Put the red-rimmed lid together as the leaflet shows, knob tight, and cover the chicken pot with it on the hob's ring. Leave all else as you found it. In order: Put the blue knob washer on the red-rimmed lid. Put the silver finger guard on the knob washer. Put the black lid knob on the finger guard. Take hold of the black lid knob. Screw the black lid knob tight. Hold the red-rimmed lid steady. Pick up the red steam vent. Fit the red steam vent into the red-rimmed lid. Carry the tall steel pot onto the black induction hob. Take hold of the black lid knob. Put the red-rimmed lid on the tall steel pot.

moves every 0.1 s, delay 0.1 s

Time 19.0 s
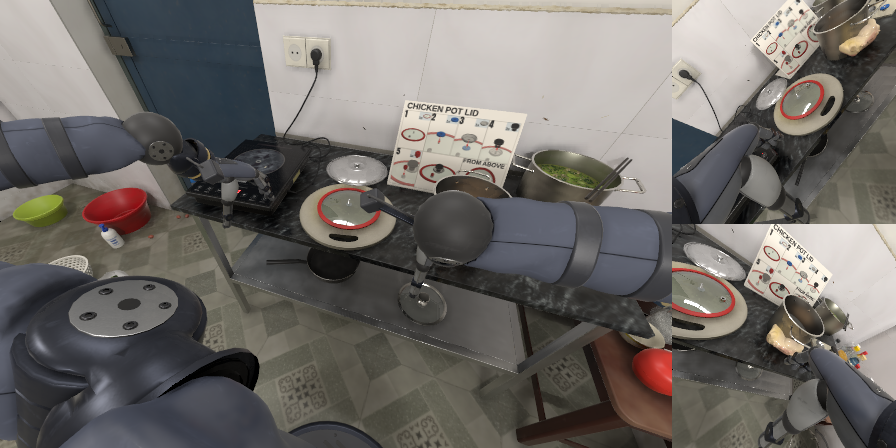C544 R538591318500600500559500581096t515488623i521606624m504606625r487607622l472604602e595532263 L448588355500600500441500419096t515512623i521394624m504394625r487393622l472396602e377527280 E537544

hold
R500497500 L500497500
R500490500e500491500 L500490500e500491500
R500482500e500482500 L500482500e500482500
R500476499e500477500 L500476499e500478500
R500476499e500477500 L500475499e500478500
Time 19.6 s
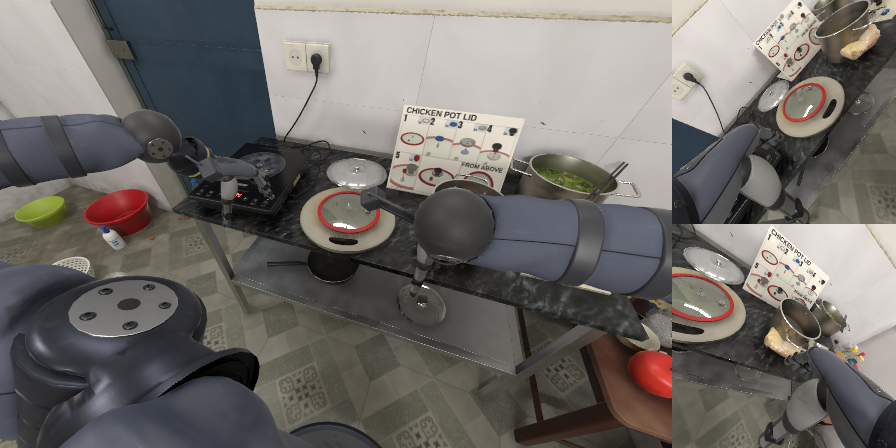C544 R538591318500600500559500581096t515488623i521606624m504606625r487607622l472604602e595533263 L448587355500600500441500419096t515512623i521394624m504394625r487393622l472396602e377528280 E537544

R500478500e500478500 L500478500e500477500
R500485500e500482501 L500485500e500479501
R500493500 L500493500e500489501
hold
hold
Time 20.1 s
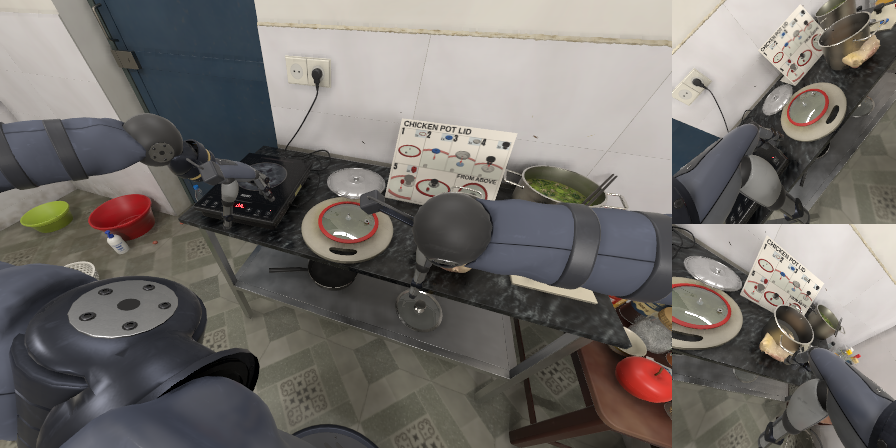C544 R538592318500600500559500581096t515488623i521606624m504606625r487607622l472604602e595532263 L448589355500600500441500419096t515512623i521394624m504394625r487393622l472396602e377527280 E537544

hold
hold
E498500
E483500
E455499
E421498
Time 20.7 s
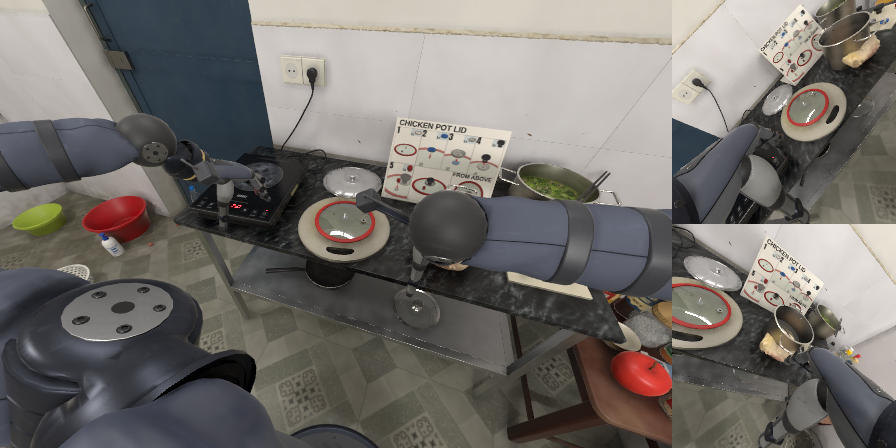C544 R535592319500600500556500583096t515488623i521606624m504606625r487607622l472604602e594532266 L444588353500600500444500417096t515512623i521394624m504394625r487393622l472396602e375527276 E535544

E390498
E369497
E363497
E372497
E395498
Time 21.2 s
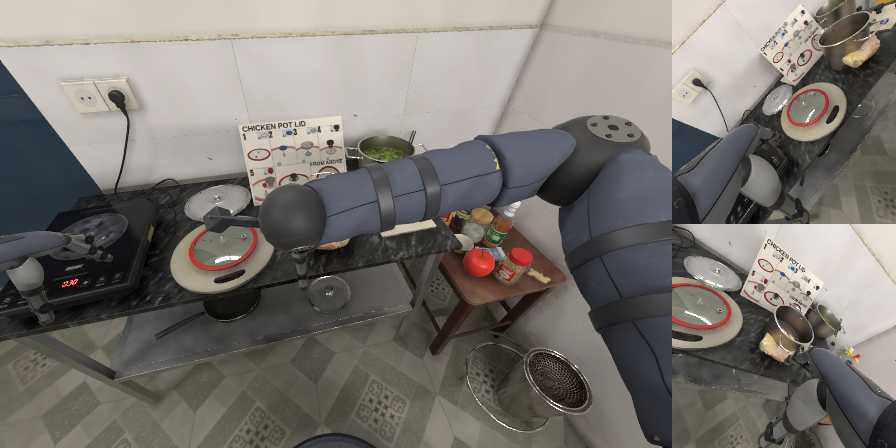C543 R470592323500600500492500600096t515488623i521606624m504606625r487607622l472604602e549532318 L378589292500600500508500400096t515512623i521394624m504394625r487393622l472396602e373527189 E496543

E429499
hold
hold
hold
hold
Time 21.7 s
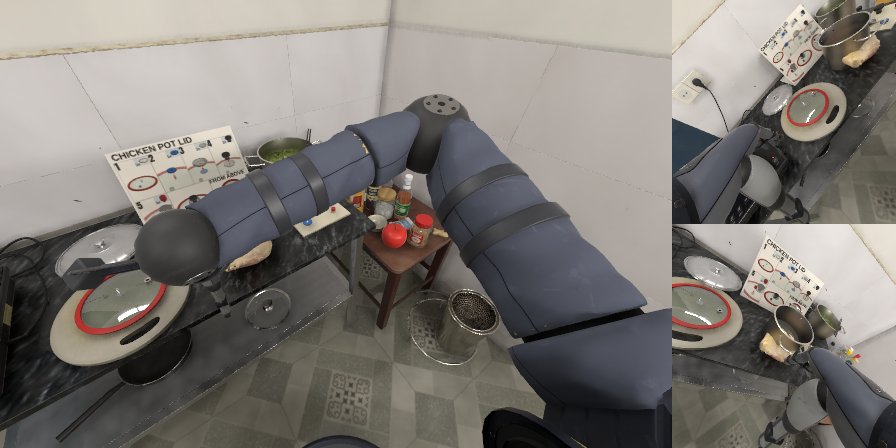C543 R447592313500600500468500595096t515488623i521606624m504606625r487607622l472604602e526533328 L366589260500600500532500405096t515512623i521394624m504394625r487393622l472396602e387527160 E482543

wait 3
B500500502
B500500507
B500500515
B500500523
B500500531
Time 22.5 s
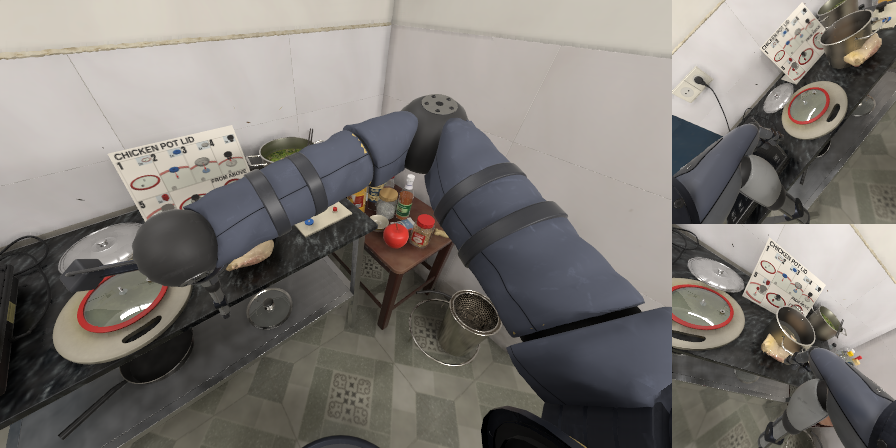C543 R447592313500600500468500595096t515488623i521606624m504606625r487607622l472604602e524533328 L366589260500600500532500405096t515512623i521394624m504394625r487393622l472396602e387527158 E482543

R499500499 L500500499 B500500537
L500500499 B500500544
L500500499 B500500550
B500500556
B500500562
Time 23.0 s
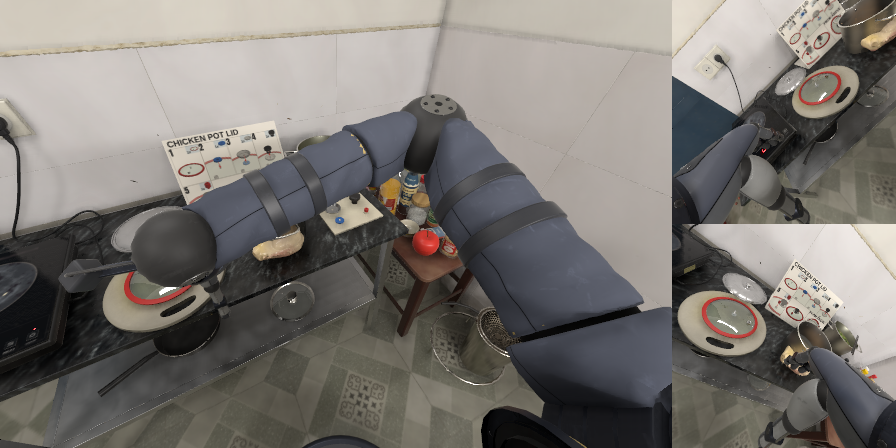C543 R447592313500600500468500595096t515488623i521606624m504606625r487607622l472604602e525533328 L366589260500600500532500405096t515512623i521394624m504394625r487393622l472396602e387527159 E482543

B500500567
L500500499 B500500571
B500500575
B500500578
B500500581
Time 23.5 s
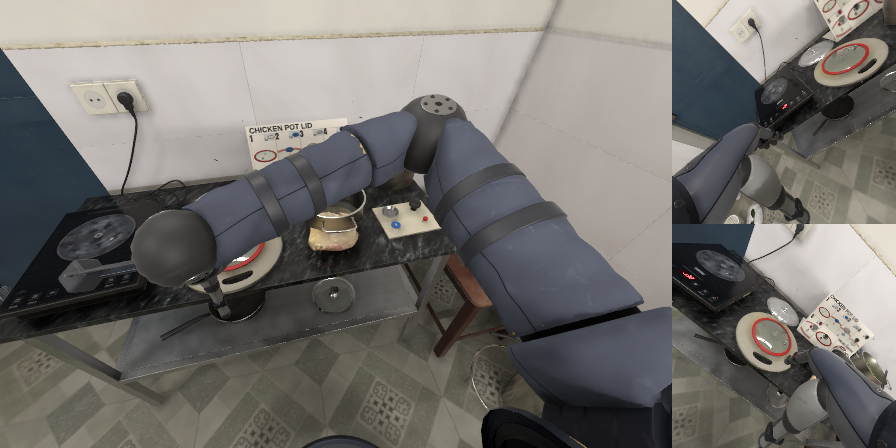C543 R447592313500600500468500595096t515488623i521606624m504606625r487607622l472604602e525533328 L366589260500600500532500405096t515512623i521394624m504394625r487393622l472396602e387527159 E482543

B500500583
R500500499 B500500585
B500500585
L500499499 B500500585
R500499500 B500500585
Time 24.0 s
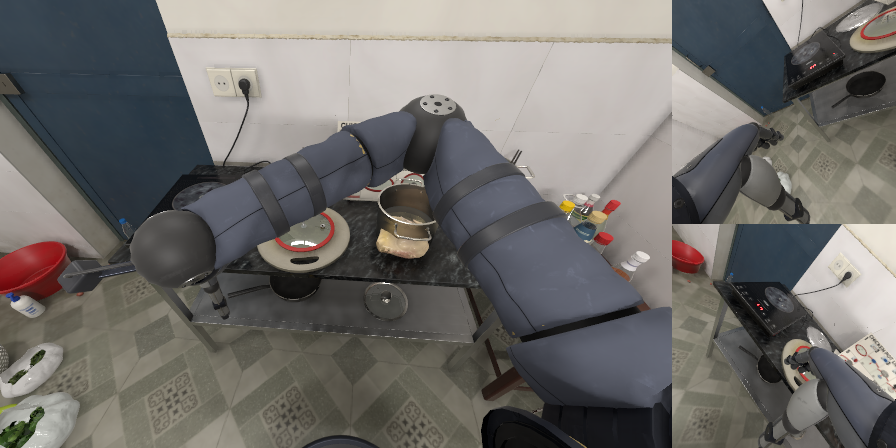C543 R447592313500600500468500595096t515488623i521606624m504606625r487607622l472604602e525533328 L366589260500600500532500405096t515512623i521394624m504394625r487393622l472396602e387527159 E482543

B500500584
B500500582
B500500578
B500500575
L501500501 B500500571
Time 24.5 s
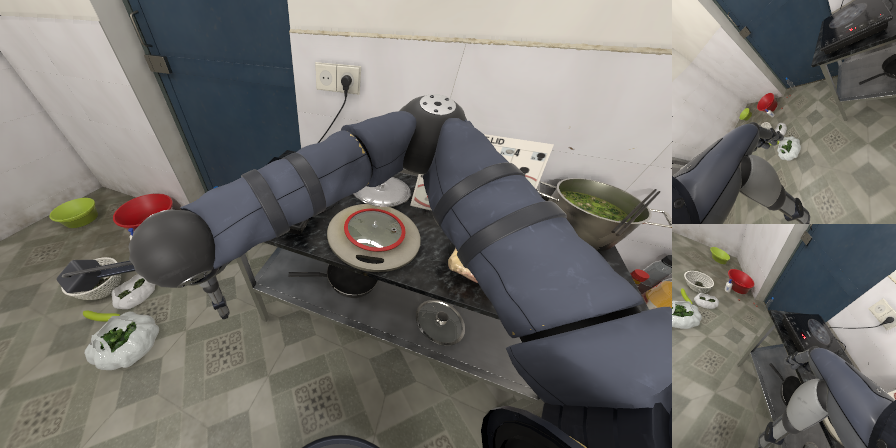C543 R447592313500600500468500595096t515488623i521606624m504606625r487607622l472604602e522533329 L366589260500600500532500405096t515512623i521394624m504394625r487393622l472396602e389527156 E482543

R501500500 B500500567
B500500562
B500500556
B500500550
R501500501 B500500544
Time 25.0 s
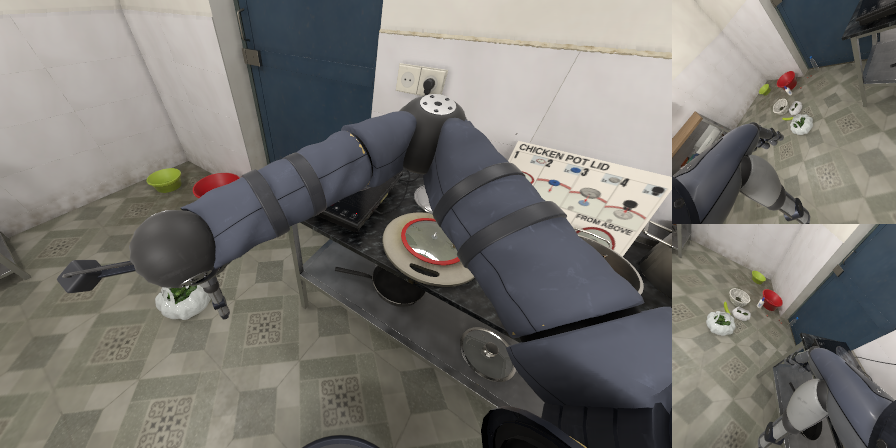C543 R447592313500600500468500595096t515488623i521606624m504606625r487607622l472604602e525533328 L366589260500600500532500405096t515512623i521394624m504394625r487393622l472396602e387527159 E482543

B500500537
L501499501 B500500530
R501500500 B500500523
L501500501 B500500515
B500500507
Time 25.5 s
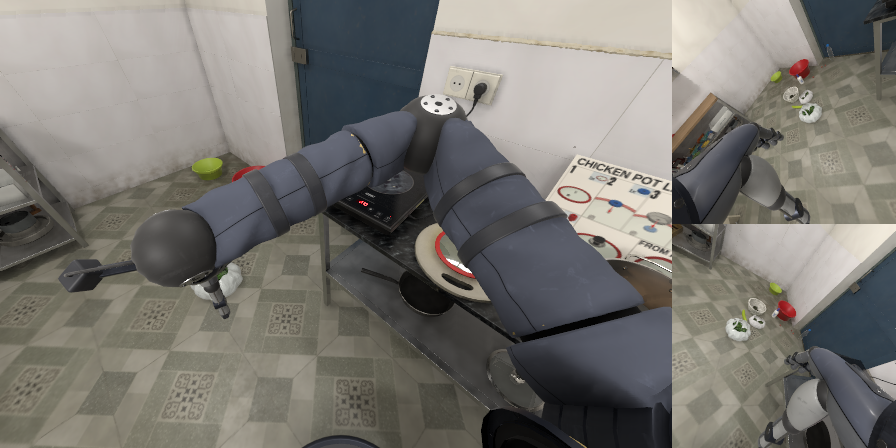C543 R447592313500600500468500595096t515488623i521606624m504606625r487607622l472604602e525533328 L366589260500600500532500405096t515512623i521394624m504394625r487393622l472396602e387527159 E482543

R501500501 L500500501 B501500499
B506500490
B511500479
L501501503 B517500468
R501501502 B522499458
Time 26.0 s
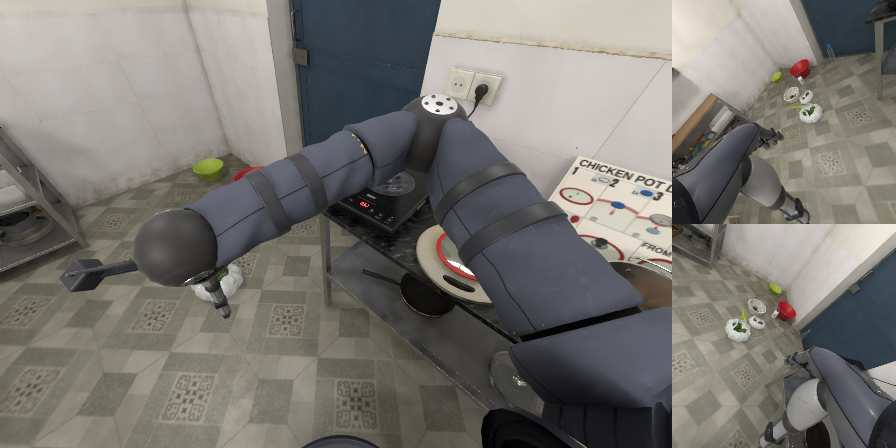C543 R447592313500600500468500595096t515488623i521606624m504606625r487607622l472604602e527533330 L366589260500600500532500405096t515512623i521394624m504394625r487393622l472396602e385528163 E482543

B527499448
R501500502 L501499502 B532498441
B536498435
L500500502 B538498430
B540497425
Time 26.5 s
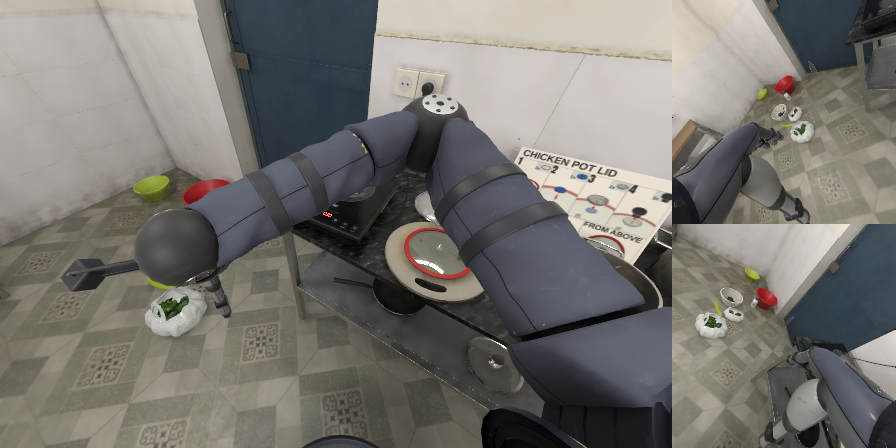C543 R448592313500600500468500595096t515488623i521606624m504606625r487607622l472604602e528533330 L366589261500600500532500405096t515512623i521394624m504394625r487393622l472396602e384528165 E482543

R502500500 B543497421
B544497420
B544497420
B543497420
B542497423
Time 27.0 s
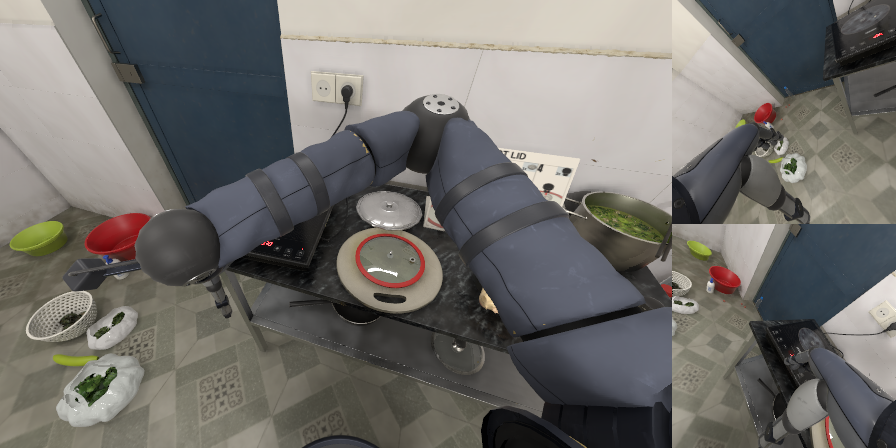C543 R448592313500600500468500595096t515488623i521606624m504606625r487607622l472604602e526533328 L366589261500600500532500405096t515512623i521394624m504394625r487393622l472396602e386528160 E482543

B540497427
B537497432
B533498439
R500499499 B529498447
B525498455
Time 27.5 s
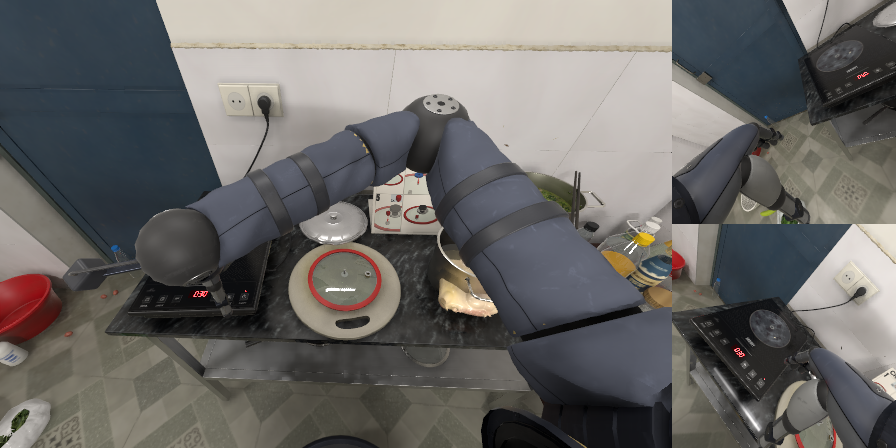C543 R448592313500600500468500595096t515488623i521606624m504606625r487607622l472604602e528533329 L366589261500600499532499405096t515512623i521394624m504394625r487393622l472396602e385527163 E482543

R500499498 B520499464
B515499475
L500500497 B509499484
R499499498
L500499497
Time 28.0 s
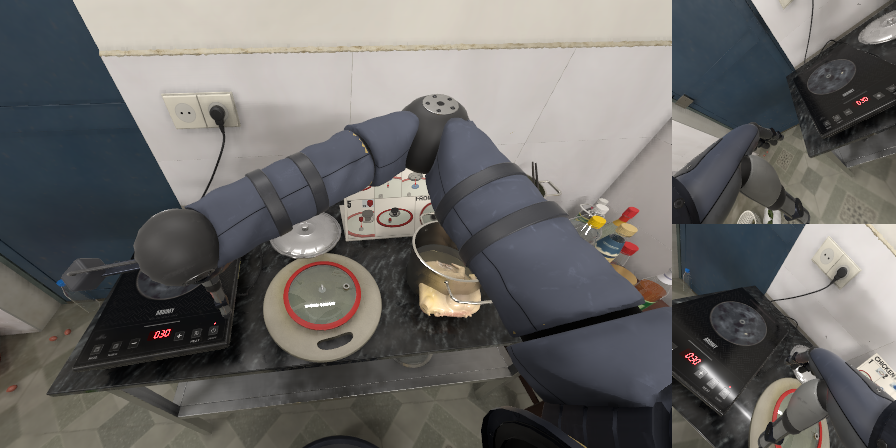C543 R448592313500600500468500595096t515488623i521606624m504606625r487607622l472604602e526532328 L366589260500600499532499405096t515512623i521394624m504394625r487393622l472396602e387527159 E482543

hold
hold
hold
B500500500
Rr500498500
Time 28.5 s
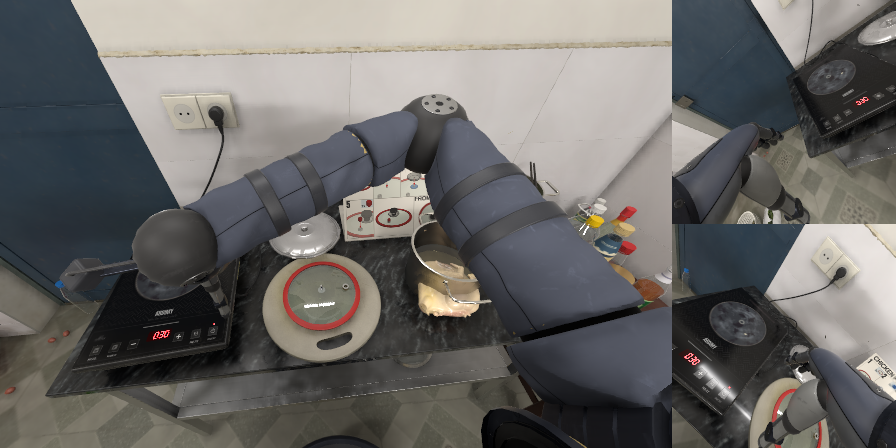C543 R447592313500600500468500595096t515488623i521606624m504606625r487607622l472604602e526533328 L366589260500600500532500405096t515512623i521394624m504394625r487393622l472396602e387527159 E482543

Ri501500500m501500500r500475500l501490505
Ri502500500m502500500r501445484l504460505
Rr502440459l507438484
Ri502500500r502461446l506447457
Rr502486464l503475456
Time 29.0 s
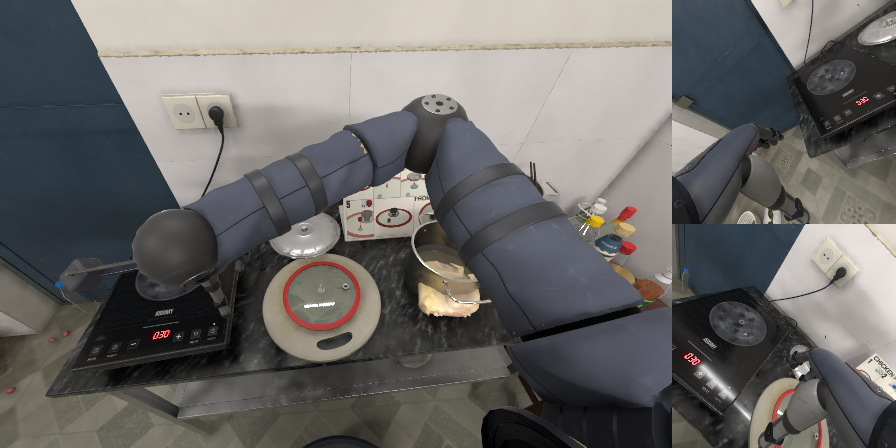C543 R447592313500600500468500595096t515488623i523605624m506606625r489545594l477551599e526533328 L366589260500600500532500405096t515512623i521394624m504394625r487393622l472396602e387527159 E482543

Rr501498487l500497472
Rr500500498l500500493
Rr500501496l500500496e500504501
Re499521504
Rr500500498e499535506
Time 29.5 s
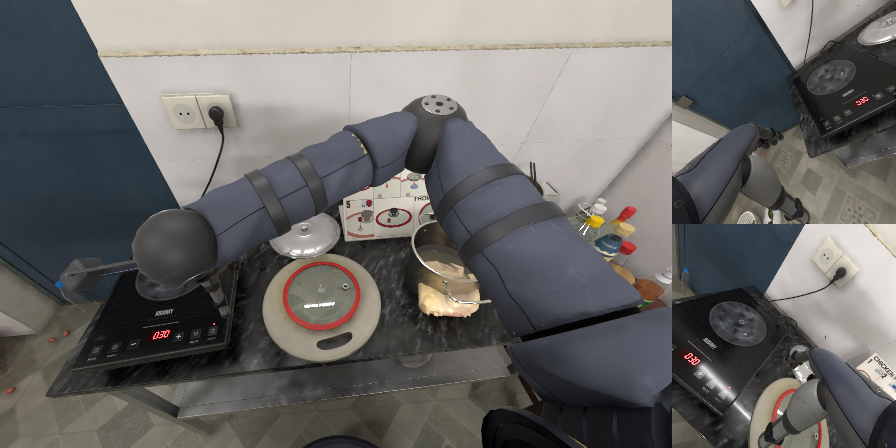C543 R447592313500600500468500595096t515488623i524605624m506606625r490540568l478538561e526536329 L366589260500600500532500405096t515512623i521394624m504394625r487393622l472396602e387527160 E482543

Rr500500499e498542505
Re497544503
Re496543500
Re493542496
Re493541494
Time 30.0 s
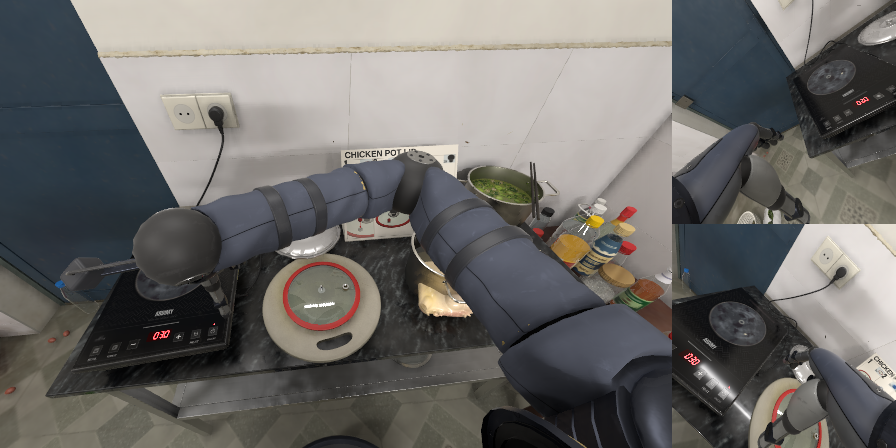C543 R447592313500600500468500595096t515488623i524605624m506606625r490540566l478539560e525554330 L366589260500600500532500405096t515512623i521394624m504394625r487393622l472396602e387527159 E482543

Re494535493
hold
hold
hold
hold
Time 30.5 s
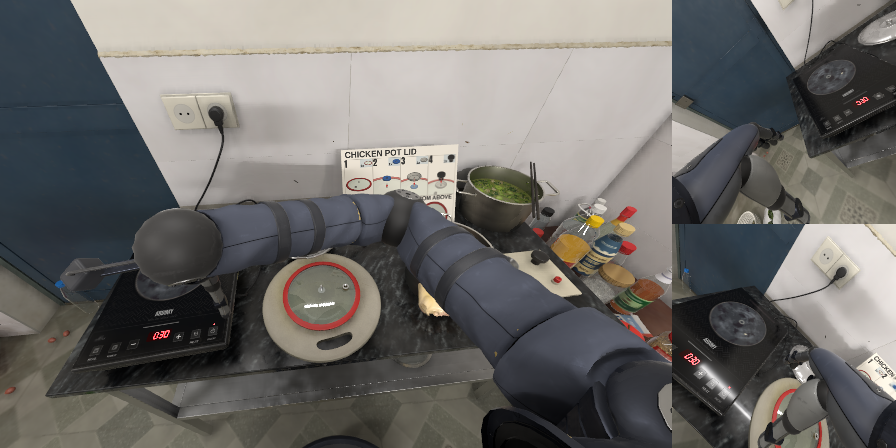C543 R447592313500600500468500595096t515488623i524605624m506606625r490540566l478539560e522568328 L366589260500600500532500405096t515512623i521394624m504394625r487393622l472396602e387527160 E482543

hold
R502502501498501501500
R503505502495502502500e508503502
R505508503493504503500e513501504
R506509504491505504500e517499505
R508510504488507505500e521498506
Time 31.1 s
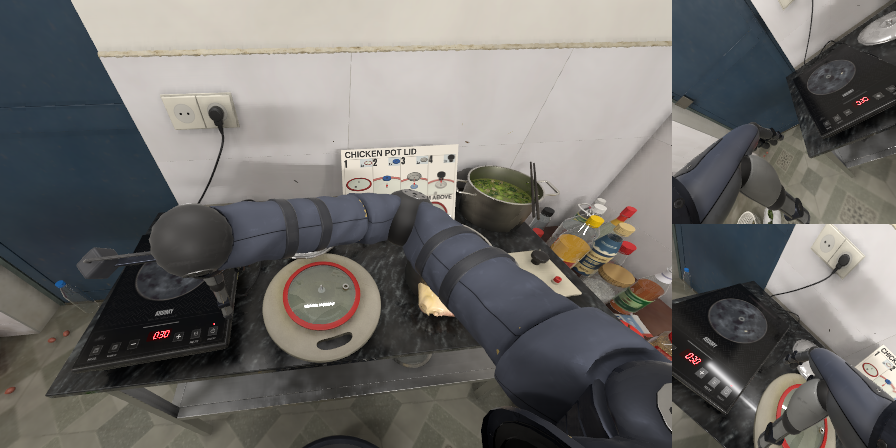C543 R449595314496599490473508596096t515488623i524605624m506606625r490540566l478539560e527568329 L366589260500600500532500405096t515512623i521394624m504394625r487393622l472396602e387527160 E482543

R511511503485509507500e526498506
R513512503482512508500e531498506
R515511502480514508500e536496506
R516509501477517509500e540495505
R517506501474521510500e544495503
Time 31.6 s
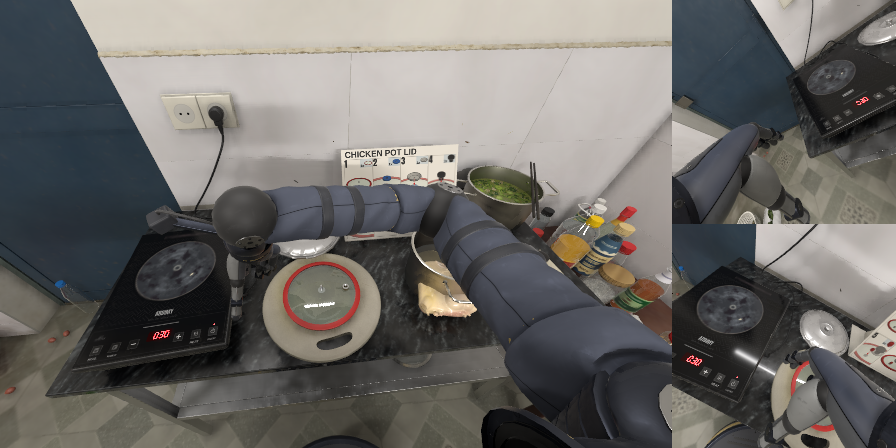C543 R455601314476589461492538592096t515488623i524605624m506606625r490540566l478539560e544566333 L366589260500600500532500405096t515512623i521394624m504394625r487393622l472396602e387527159 E482543

R519502501471524511500e547494500
R520497502469528512500e549495496
R520492504466532512500e552493493
R520487507464535512500e553493489
R520481511462538512500e554493485
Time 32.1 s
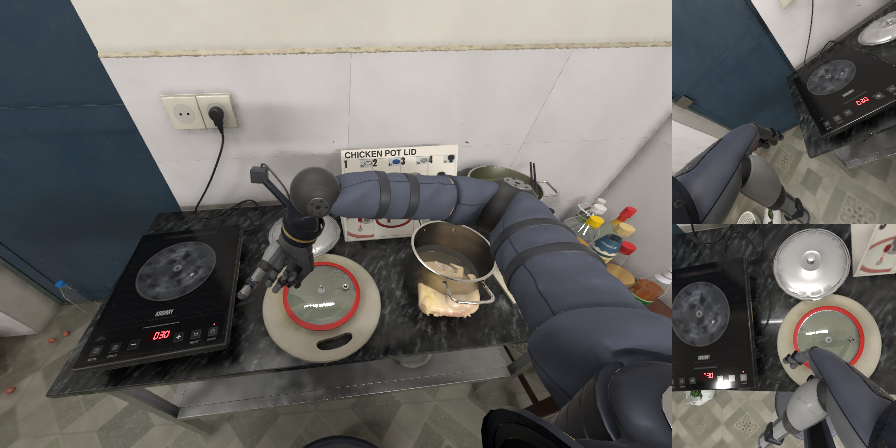C543 R463597315432549444520584550096t515488623i524605624m506606625r490540566l478539560e571563330 L366589260500600500532500405096t515512623i521394624m504394625r487393622l472396602e387527160 E482543

R521475517459541513500e555492480
R524470525457544514500e553490476
R528467532455545515500e552491471
R533465539454546516500e551492466
R540465546453547518500e548489462
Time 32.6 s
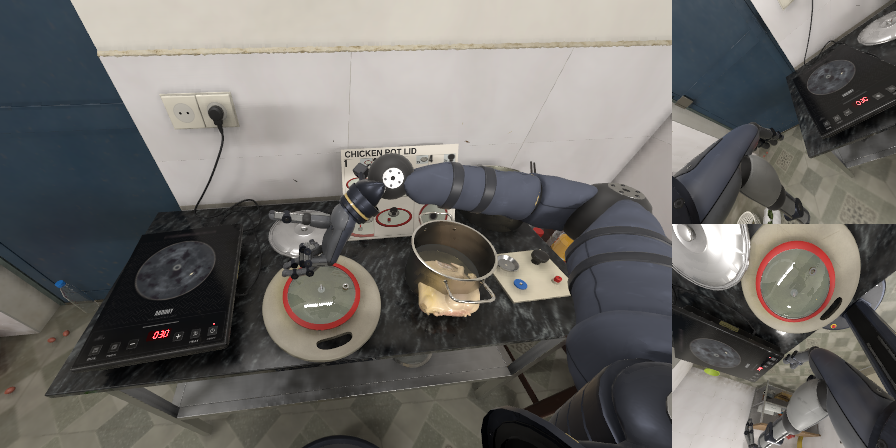C543 R476579332400499500499592460096t515488623i524605624m506606625r490540566l478539560e599558317 L366589260500600500532500405096t515512623i521394624m504394625r487393622l472396602e387527159 E482543

R548468550453547520500e545491458
R557471552453547522500e542494454
R566475552454546525500e537492453
R575480549456546528500
R582486544458545530500
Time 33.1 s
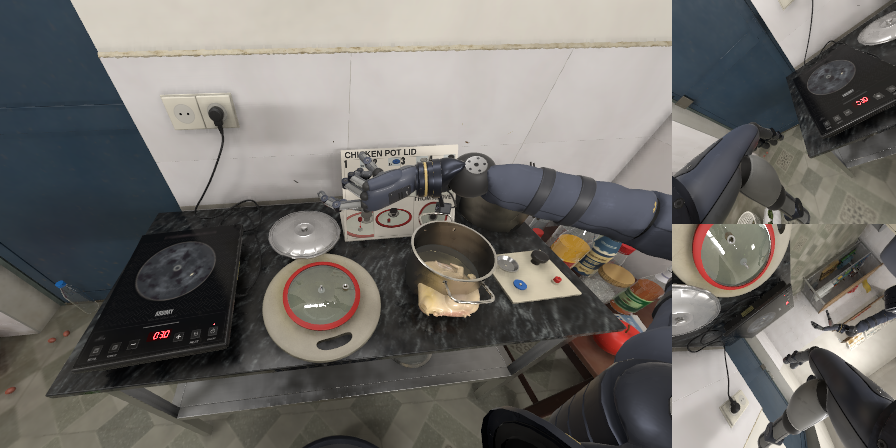C543 R504565360433499574429530436096t515488623i524605624m506606625r490540566l478539560e617554298 L366589260500600500532500405096t515512623i521394624m504394625r487393622l472396602e386527160 E482543

R587492536461543531500
R590497527464541532500
R590502517468540533500
R587506508472539534500
R583510499475537533500
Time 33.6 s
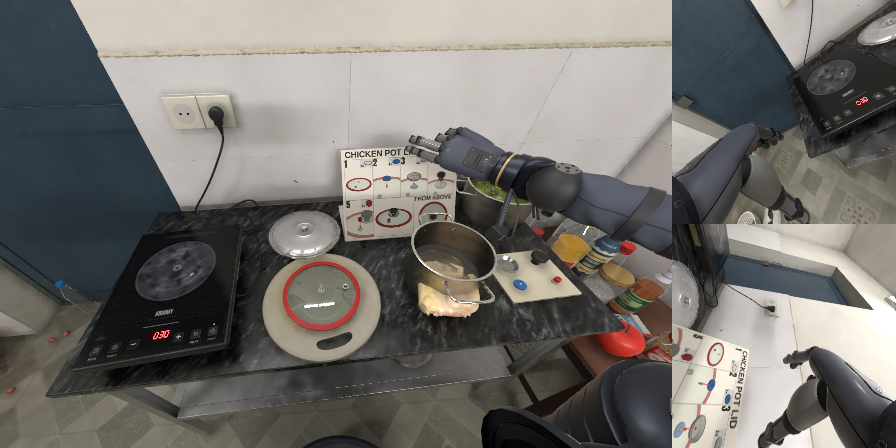C543 R559565376495544590416450520096t515488623i524605624m506606625r490540566l478539560e630551266 L366589260500600500532500405096t515512623i521394624m504394625r487393622l472396602e387527160 E482543

R577512491479534531500
R570513486482532528500
R562514483485529526500
R553514480488526523500
R544513480490523520500e498497473
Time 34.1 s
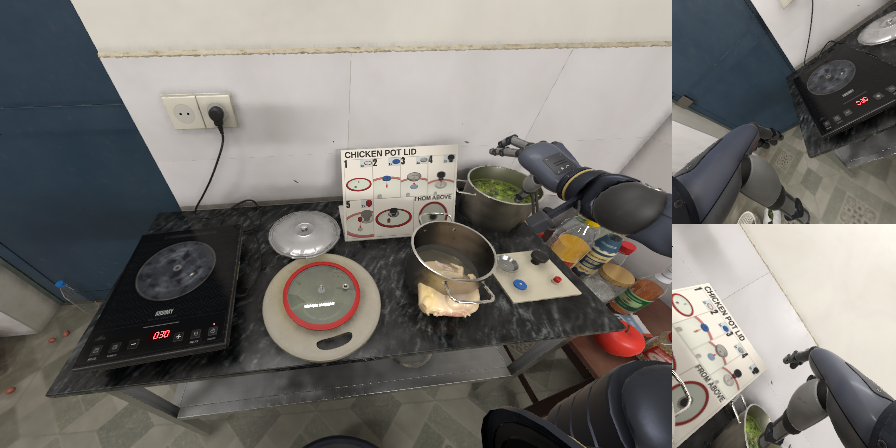C543 R595574368509573568475436572096t515488623i524605624m506606625r490540566l478539560e631550245 L366589260500600500532500405096t515512623i521394624m504394625r487393622l472396602e387527160 E482543

R535512481492519517500e497495479
R527510484494516513500
R520507487496512509500
R512504492497507506500
R506502496498504503500
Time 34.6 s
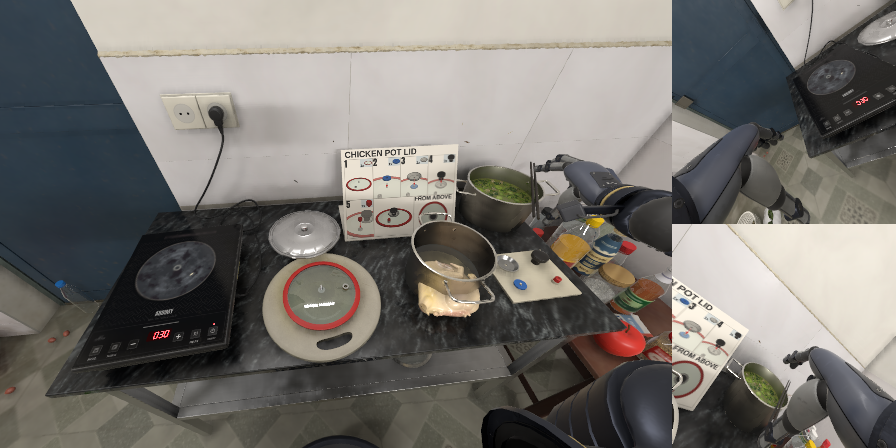C543 R609579360508581557510442581096t515488623i524605624m506606625r490540566l478539560e630548237 L366589260500600500532500405096t515512623i521394624m504394625r487393622l472396602e387527160 E482543

R502501499
R500500500500500500500
hold
hold
Re500505501
Re501512498
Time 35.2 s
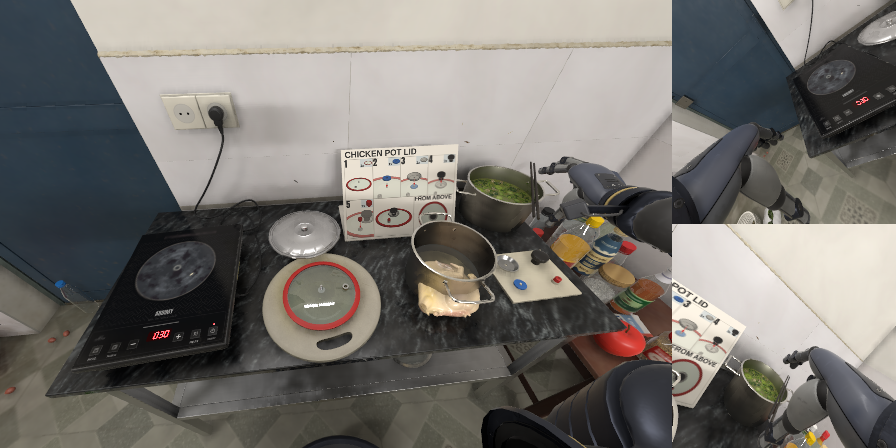C543 R609579360508582557511443581096t515488623i524605624m506606625r490540566l478539560e630549237 L366589260500600500532500405096t515512623i521394624m504394625r487393622l472396602e387527160 E482543

R500500500e500518498
Re500519498
Re499521500
Re499521500
Re499515500
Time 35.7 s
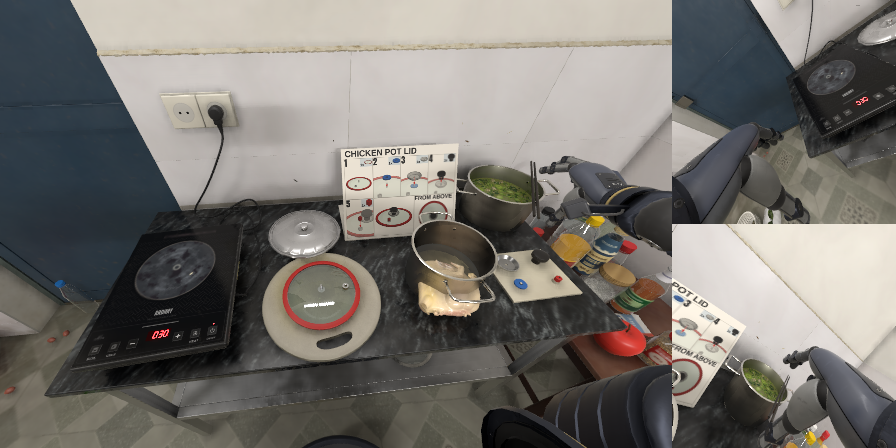C543 R609579360508582557511443581096t515488623i524605624m506606625r490540566l478539560e630559236 L366589260500600500532500405096t515512623i521394624m504394625r487393622l472396602e387527160 E482543

hold
hold
hold
hold
R501506499497493500500t500508501i500489501m500492500
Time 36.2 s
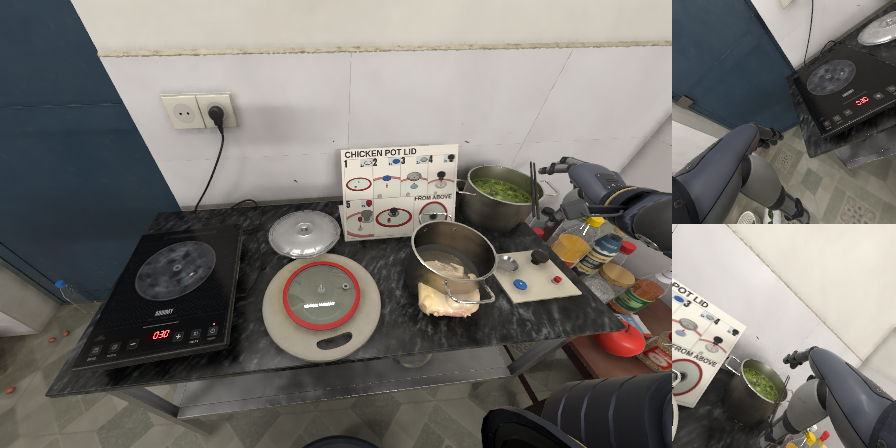C543 R609579360508582557511443581096t515488623i524605624m506606625r490540566l478539560e630561237 L366589260500600500532500405096t515512623i521394624m504394625r487393622l472396602e387527160 E482543

R502512497493486500500t500512501i500485501m500488500
R503513495493484500500t500512501i500487500m500488500
R502513495494485501500t500512500i500489500m500488500e499456500
R501513496494487500500t500513500i500488500m500488500e498459506
R502512497495490500500t500513500i500487500m500488500e499475506
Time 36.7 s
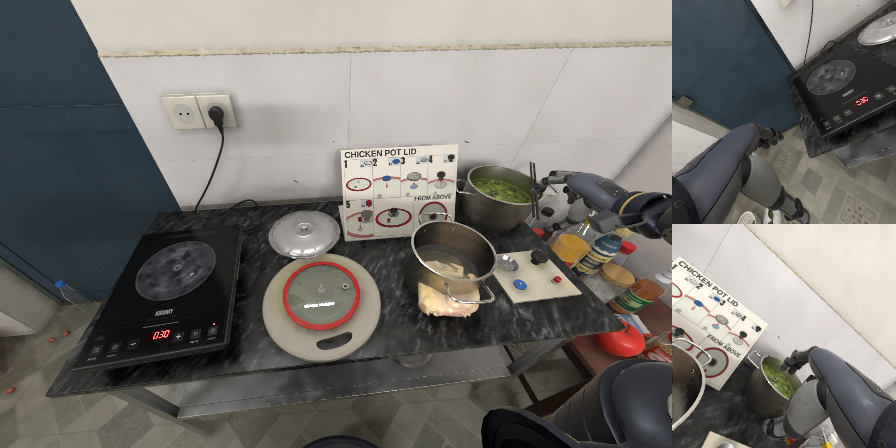C543 R610586357495588548491452587070t515503624i524587625m506590625r490540566l478539560e630546235 L366589260500600500532500405096t515512623i521394624m504394625r487393622l472396602e387527160 E482543

R503512496496491500500t500512500i500489500m500488500
R503512495497491499500t500509500i500495500m500493500
R502516494495488499500t500503500i500497500m500495500
R502521493493485498500t500502500m500497500
R501525493493483498500t500502500i500497500
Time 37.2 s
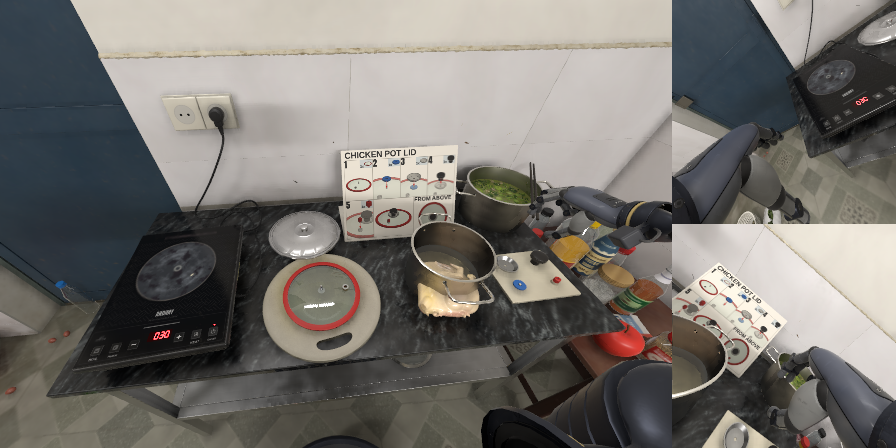C543 R611594354488592538474460588043t515517624i524575625m506577625r490540566l478539560e630548237 L366589260500600500532500405096t515512623i521394624m504394625r487393622l472396602e386527160 E482543

R501526492493482497500t501510498i499494499m500495498r500500498l501501498
R502525492493482496500t500503500i500499500m500498500r500500499l501501500
R503525492493482496500t500499500i500502500m501500500r500500501
R503525492493483496500r500500501l500500501
R502524493494483495500m500501500
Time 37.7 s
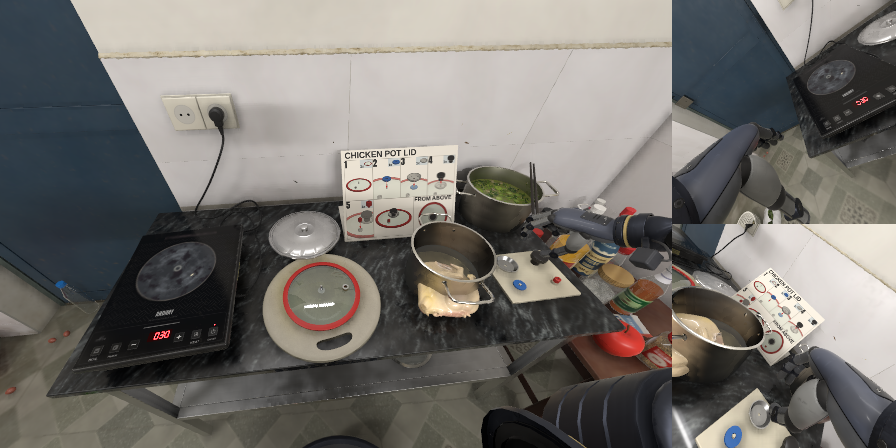C543 R612608349484596522444473578037t515521624i524573625m506574625r490540566l479539559e631558243 L366589260500600500532500405096t515512623i521394624m504394625r487393622l472396602e386527160 E482543

R502523493494483495500i500501500
R502521493494483494500
R501519494495483494500
R501518495495483494500
R501517495495483493500
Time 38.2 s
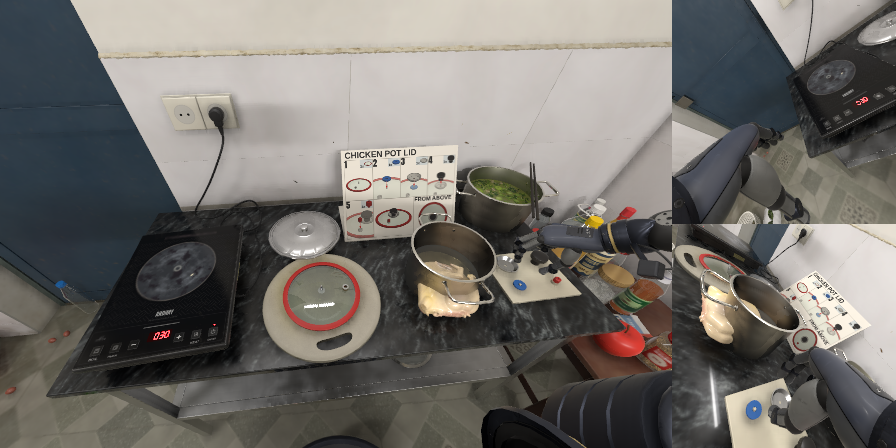C543 R613620345490599507418488556040t515519624i524574625m506574625r490540566l479539560e631558255 L366589260500600500532500405096t515512623i521394624m504394625r487393622l472396602e386527160 E482543

R500516496496483493500
R500515497497485494500
R500515497497489495500
R500511498498493497500
R500505499
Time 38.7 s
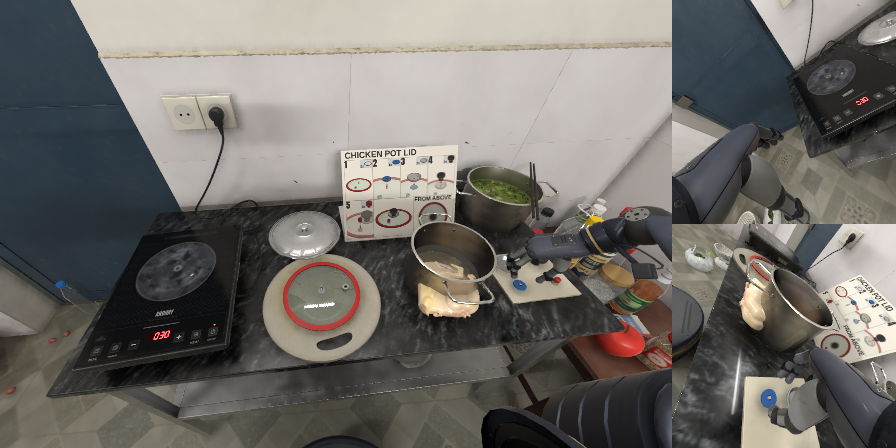C543 R614628343499600500406500535040t515519624i524574625m506574625r490540566l479539560e630556264 L366589260500600500532500405096t515512623i521394624m504394625r487393622l472396602e386527160 E482543

hold
hold
hold
R500505501
R501511502
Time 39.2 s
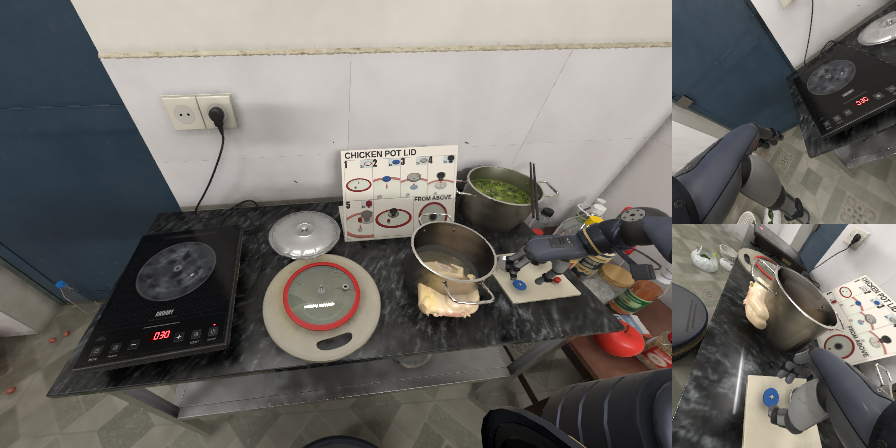C543 R614629343499600500406500535040t515519624i524574625m506574625r490540566l479539560e630556265 L366589260500600500532500405096t515512623i521394624m504394625r487393622l472396602e387527160 E482543

R501514502
R500515501
R500513500
R501509500
R500505500
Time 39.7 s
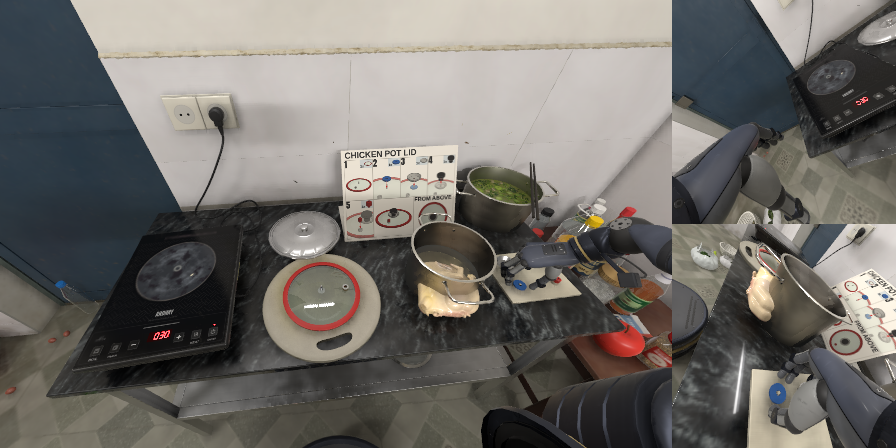C543 R614636344499600500406500535040t515519624i524574625m506574625r490540566l479539560e630556268 L366589260500600500532500405096t515512623i521394624m504394625r487393622l472396602e386527160 E482543

hold
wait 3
R500500499t500508500i500492500m500492500
R500501499t500512500i500488500m500489500
R500501499t500511500i500488500m500489500
Rt500502500i500499500m500499500
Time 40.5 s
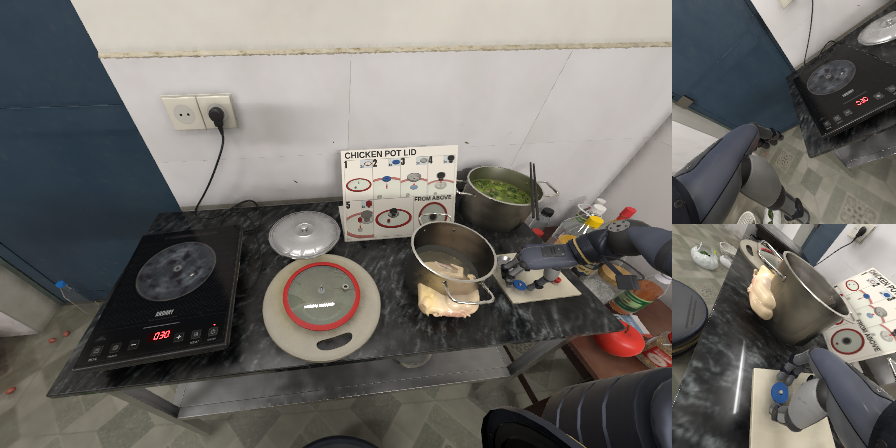C543 R614637343500600500406500535025t515527624i524566626m506566625r490540566l479539560e630556268 L366589260500600500532500405096t515512623i521394624m504394625r487393622l472396602e386527160 E482543

Rt501506498i499499499m500500499r500500498l500500498
Rt501512496i499497498m500497498r500500497
R500498500t501513496i499495498m500496498r500500497l501500497
R499494500t501513497i499492498m500493498r500500497
R499487500r500500497l501501498
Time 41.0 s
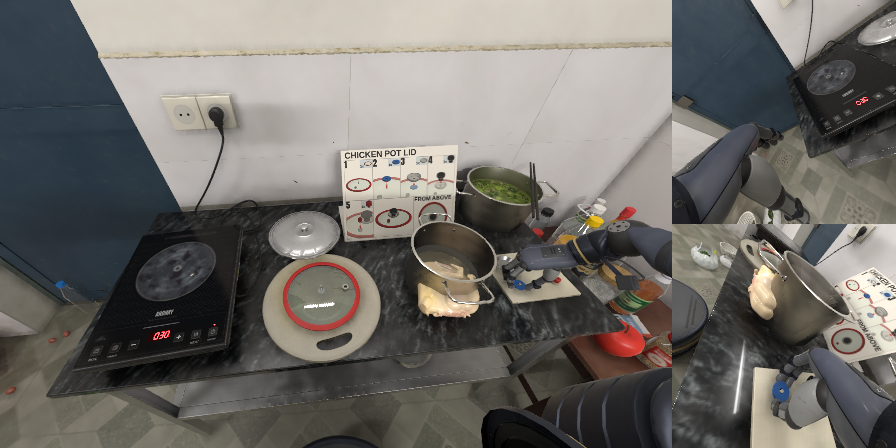C543 R614636343499600500406500535022t515529624i524566625m506566625r490540563l479539557e630556268 L366589260500600500532500405096t515512623i521394624m504394625r487393622l472396602e386527160 E482543

R499482500r500500497l501500498
R500480499r500500497l500500498
R501481500l500500498
R501484500r500501497l500500498
R500489500
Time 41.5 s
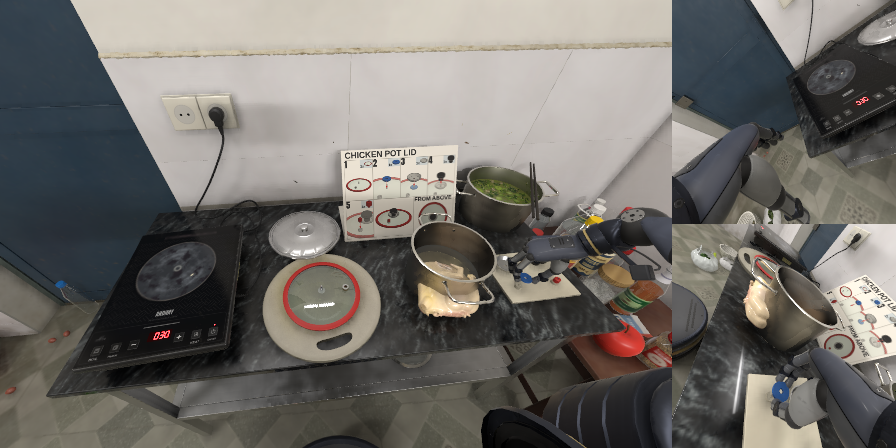C543 R614627343500600500406500535022t515528624i524565625m506565625r490540559l479540554e631556264 L366589260500600500532500405096t515512623i521394624m504394625r487393622l472396602e386527160 E482543

R500495500l500501498
R500498500
Rr499501499
hold
R499498500l500501499
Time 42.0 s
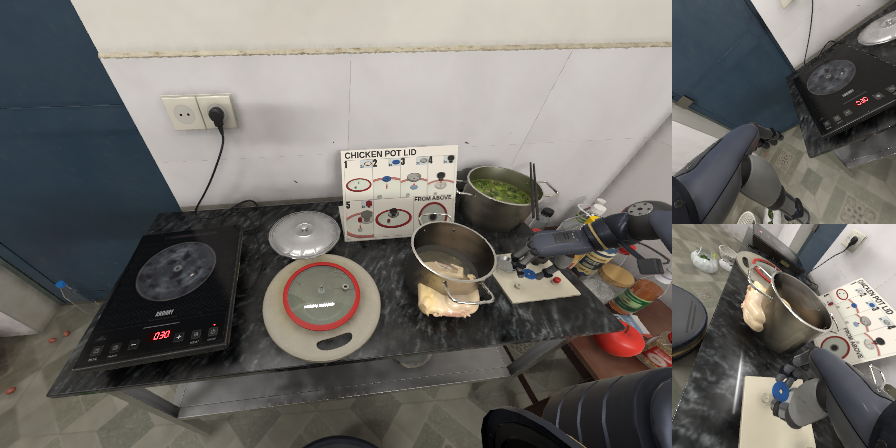C543 R614625343500600500406500535022t515528624i524565625m506565625r490541557l478541552e631556264 L366589260500600500532500405096t515512623i521394624m504394625r487393622l472396602e386527160 E482543

R496488500r500501499
R493476500e501502493
R489465500e501502492
R483458500e501501493
R474458499e500501494
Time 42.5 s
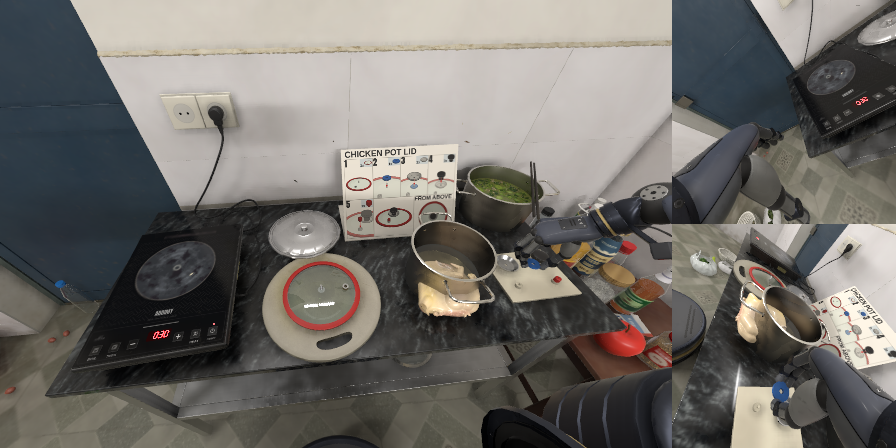C543 R609610343500600500406500535022t515528624i524565625m506565625r490542556l478542551e631555260 L366588260500600500532500405096t515512623i521394624m504394625r487393622l472396602e387527160 E482543

R464463498
R456473498
R451484497
R447492497
R445497498
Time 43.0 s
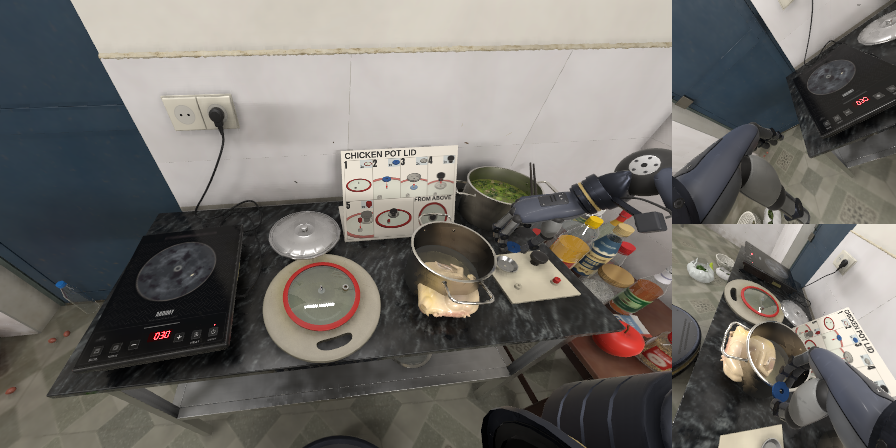C543 R589599342500600500406500535022t515528624i524565625m506565625r490542556l478542551e631556260 L366590260500600500532500405096t515512623i521394624m504394625r487393622l472396602e386527160 E482543

R445499498
R445499497500501500500
R445499497e496499522
R445499497
R446500498
